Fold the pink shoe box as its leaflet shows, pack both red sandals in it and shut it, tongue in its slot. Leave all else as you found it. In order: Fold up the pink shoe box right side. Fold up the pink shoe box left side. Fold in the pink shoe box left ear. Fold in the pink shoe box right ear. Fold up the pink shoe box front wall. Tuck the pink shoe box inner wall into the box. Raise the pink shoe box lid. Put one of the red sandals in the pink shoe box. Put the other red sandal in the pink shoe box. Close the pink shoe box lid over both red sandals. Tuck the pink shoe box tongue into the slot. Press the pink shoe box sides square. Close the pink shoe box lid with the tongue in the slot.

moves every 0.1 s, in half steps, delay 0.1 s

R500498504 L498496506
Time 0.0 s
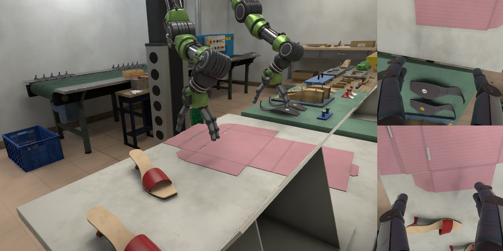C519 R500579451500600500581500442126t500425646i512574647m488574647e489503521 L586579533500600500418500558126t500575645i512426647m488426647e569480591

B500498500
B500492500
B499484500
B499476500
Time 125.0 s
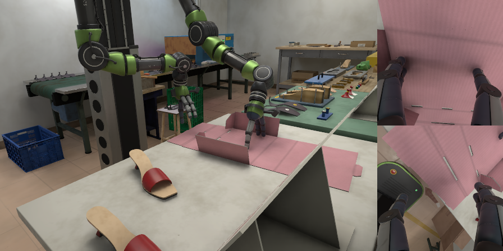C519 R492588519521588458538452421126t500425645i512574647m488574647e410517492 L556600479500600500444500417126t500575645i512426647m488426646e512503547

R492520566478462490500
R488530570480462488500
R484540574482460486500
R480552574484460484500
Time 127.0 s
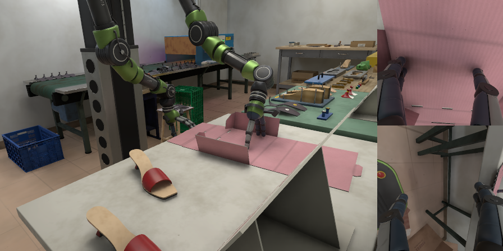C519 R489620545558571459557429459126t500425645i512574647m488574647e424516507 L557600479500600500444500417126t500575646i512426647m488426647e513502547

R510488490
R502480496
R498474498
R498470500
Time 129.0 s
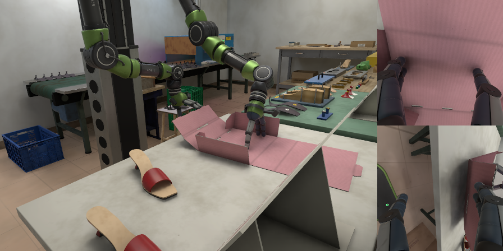C519 R498596534557572460558430458126t500425645i512573647m488573646e415517495 L557600479500600500444500417126t500575645i512426647m488426647e513503547

R500492492500500500500t500509500i500493500m500492500
R500480480502500502500t500512500i500488500m500487500
R500470468504500504500t500511500i500489500m500488500
R500466464504500506500t500511500i500491499m500488500
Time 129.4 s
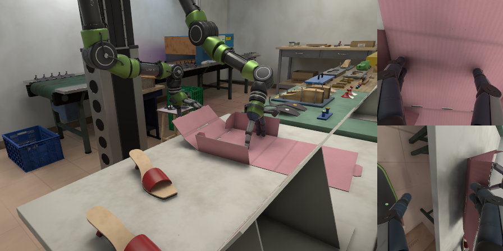C519 R498594532556572460559431458111t500435646i512563648m488563647e414517495 L557600479500600500444500417126t500575645i512426647m488426647e513503547

R502466462504500506500t500511500i500491499m500488500
R504468460504500506500t500511500i500491499m500488500
R506468462504502506500t500511500i500490500m500488500
R506470462504502506500t500511500i500489500m500488500
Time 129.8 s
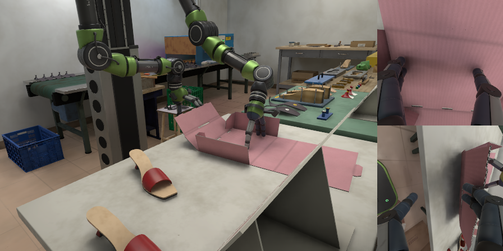C519 R499588525553576463562435456081t500449646i512548647m488547647e410517491 L557600479500600500444500417126t500575645i512426647m488426646e513502547

R506470464504502506500t500511500i500490500m500495500
R506470464504500506500t500504500i500496500m500495500
R506472462504500506500t500505500i500497500m500497500
R508476460504500506500i500497500m500497500
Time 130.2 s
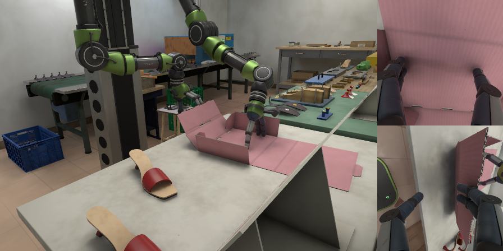C519 R500584520551578464564438455064t500458646i512539647m488539647e408517491 L557600479500600500444500417126t500575645i512426647m488426646e513502547

R508478462504500506500t500509499i500493499m500493499
R510478462504500506500t500501500i500501500m500501500
R514476466
R520478470502502506500t500497500i500505500m500506500 Lt500497502
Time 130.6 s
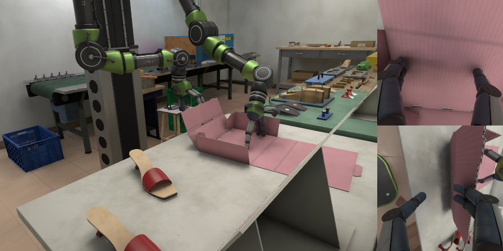C519 R502580512548581467566442453056t500462646i512536647m488535646e407517491 L557600479500600500444500417126t500575645i512426647m488426646e513503547

R524480474504502504500i500504500m500505500
R526482476504500506500
R526484476i500503500
R526484478502500504500 Lt500497501
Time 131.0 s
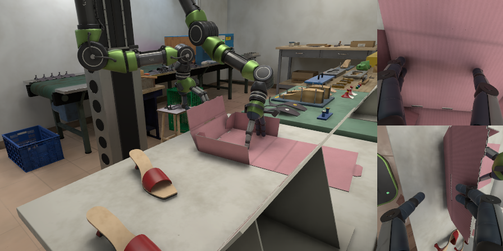C519 R505577509545583468568444452060t500461645i512538647m488538646e409517492 L557600479500600500444500417126t500575646i512426647m488426647e513503547

R526484478502502506500
R526484478504502506500
R526486476504500506500i500501500
R526490476504500504500 Lt500497501
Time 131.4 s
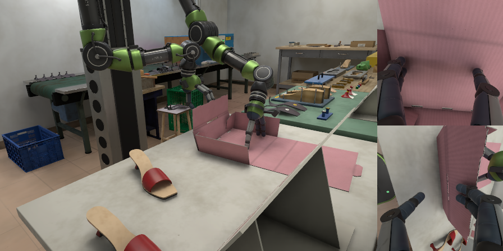C519 R510574505543585469569448450061t500461645i512539647m488539646e414517493 L557600479500600500444500417126t500575646i512426647m488426646e513503547

R526492474504500504500m500502501
R526494474504500504500
R520494476502500504500 Lt500497501
Ri500499500m500501500
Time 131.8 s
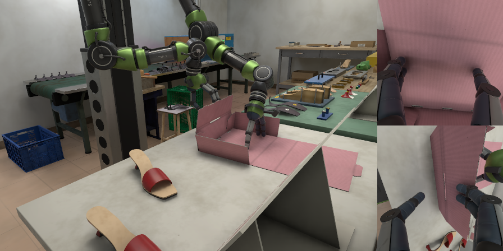C519 R514573501541587472571450449061t500461645i512539647m488539647e418517494 L557600479500600500444500417126t500575646i512426647m488426646e512503547

hold
Lt500497501
R500500500 Lm500504502
hold
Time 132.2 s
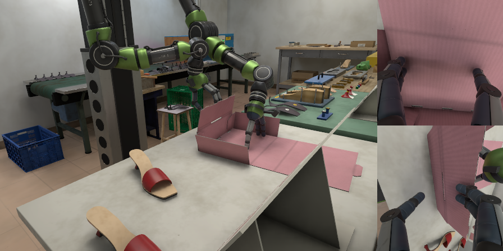C519 R515573499540587471571451449060t500461645i512538647m488538647e420517494 L557600479500600500444500417126t500575645i512426647m488426647e512503547

hold
R506500494502500502500
R512498488504500504500 Lm500504501
R518500484
R520500484504500506500
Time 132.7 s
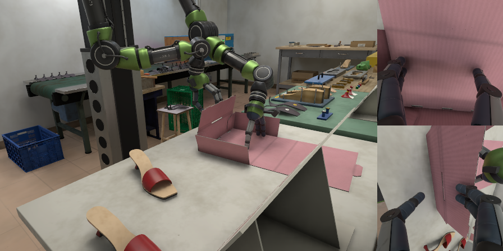C519 R517572498539588473572453449060t500461645i512538647m488538647e422517494 L557600479500600500444500417126t500575645i512426647m488426647e512503547

R520504484
R520506482504500506500m500502500
R520510484
R522512484504500506500
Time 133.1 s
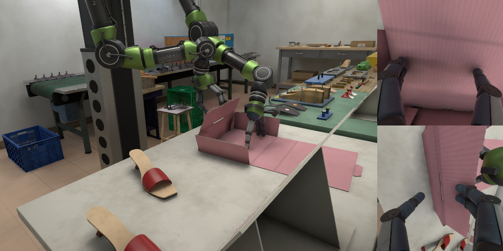C519 R520573496536589474573455448060t500461645i512538647m488538647e426516494 L557600479500600500444500417126t500575645i512426647m488426646e512503547

R522514486 Lt500497502
R522518484504500506500
R520518482506500506500i500501500
R516520482506500508500
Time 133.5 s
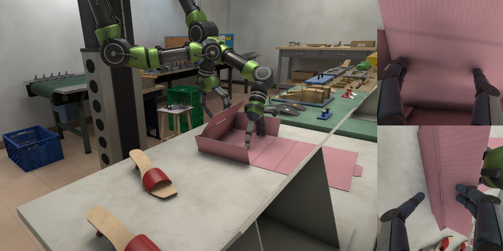C519 R524576493534591476574459447060t500461645i512538647m488538646e432515494 L557600479500600500444500417126t500575646i512426647m488426646e512503547

R514520486506500508500
R512522488506500508500 Lm500503502
R512522490506500508500
R510520492506500508500
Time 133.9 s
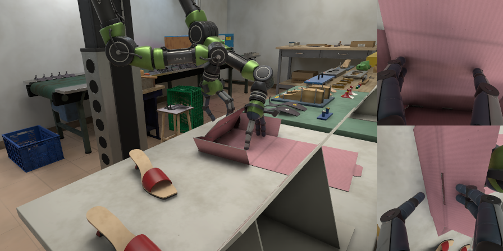C519 R526579491530593479576463446060t500461645i512538646m488538646e436514493 L557600479500600500444500417126t500575646i512426647m488426647e512503547

R506514494
Lt500497501
hold
Lt500497500
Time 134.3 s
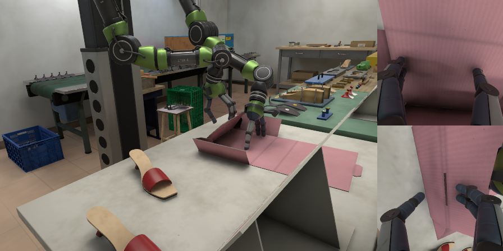C519 R527581490527594481577467445061t500461645i512538646m488539646e440513493 L557600479500600500444500417126t500575646i512426647m488426647e512503547

hold
Rm500500501 Li500502501m500504501
hold
hold
Lt500497502i500503501m500504501
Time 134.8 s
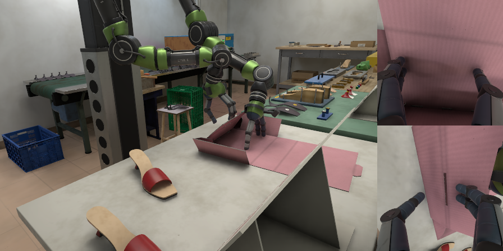C519 R527581490527594481577467445061t500461645i512538646m488539647e440513493 L557600479500600501444501417126t500575645i512426647m488426647e512503547

R498502500
hold
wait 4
Rm500499500
hold
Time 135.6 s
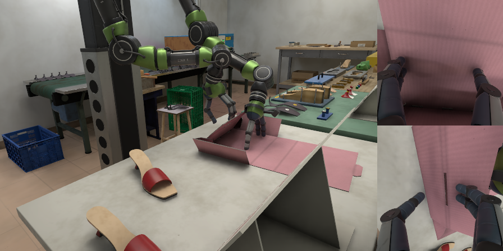C519 R527581490527594481577467445060t500461645i512538646m488539647e439513493 L557600479500600500444500417126t500575645i512426646m488426646e512503547

Lt500496502
hold
Lm500503502
hold
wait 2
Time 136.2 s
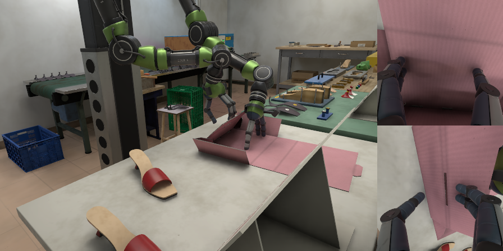C519 R527581490527594481577467445060t500461645i512538646m488538647e439513493 L557600479500600500444500417126t500575646i512426646m488426647e512503547

Rm500501500
hold
Ri500499500 Lm500504501
hold
Lt500497501
Rm500501500
Ri500501500
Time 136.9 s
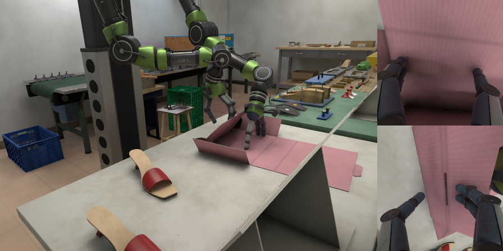C519 R527581490527594481577467445060t500461645i512538646m488538646e439514493 L557600479500600500444500417126t500575646i512426646m488426646e512503547

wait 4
Rm500501500 Li500503502
hold
hold
Li500503501
hold
hold
hold
Ri500501501m500502501
hold
hold
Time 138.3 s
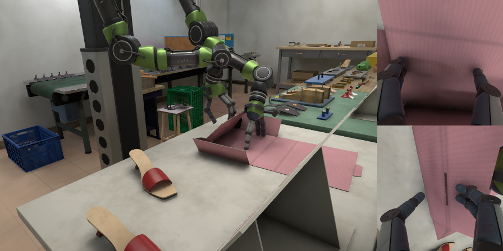C519 R527581490527594481577467445060t500461645i512538647m488538647e439514493 L557600479500600500444500417126t500575645i512426647m488426646e512503547

hold
Ri500501500
hold
hold
hold
Rm500501500
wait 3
Ri500501499 Li500503500
hold
hold
R494490508498500498500 Li500503501
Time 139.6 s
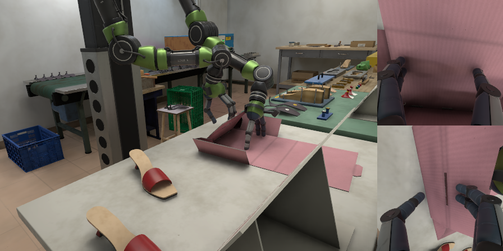C519 R527581490527594481577467445060t500461645i512538646m488538647e439513493 L557600479500600500444500417126t500575645i512426646m488426646e512503547

R486480518496500494500i500500501m500502500
R478470528494500490500 Lm500504502
R474466536492500488500 Li500503502
R472470546490500486500
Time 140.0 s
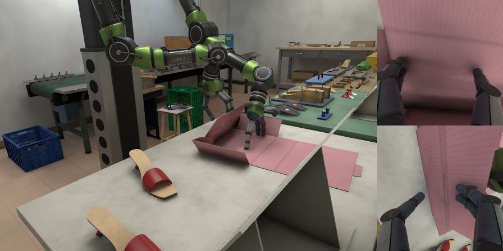C519 R524578493531593478575462446060t500461645i512538647m488538647e436515493 L557600479500600500444500417126t500575645i512426646m488426647e512503547

R472476556490500486500
R472486562490500488500
R470492566492500490500
R468500566494500490500m500501500
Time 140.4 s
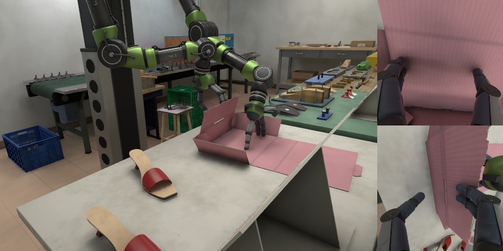C519 R520574502538589473572453449061t500461645i512538647m488539647e427516495 L557600479500600500444500417126t500575645i512426647m488426647e512503547

R468506564494500490500
R470514554496500492500m500499500
R476514542496500494500
R484510524
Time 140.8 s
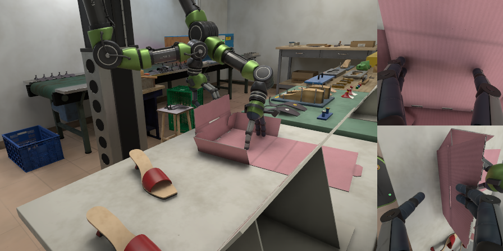C519 R514575513543585469569447450061t500461645i512538647m488539647e421517496 L557600479500600500444500417126t500575645i512426647m488426647e512503547

hold
Lt500497501
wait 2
L496482504502502498500m500504501
L496452504504504498500
